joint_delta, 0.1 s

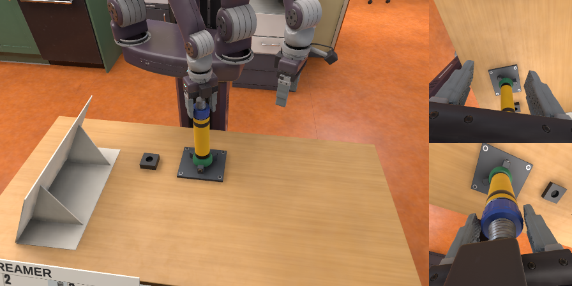R joints -58 20 32 94 0 35 17, 261 138 270, 0 0 -100, 67 -75 0, 66. L joints 47 -6 23 121 0 43 -150, 246 389 377, 0 0 -100, 97 -23 0, 74. Torso joints 812. Base. Camera 978 395 893, -67 -20 -71, -29 96 1

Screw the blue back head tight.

R500500499500500501220500
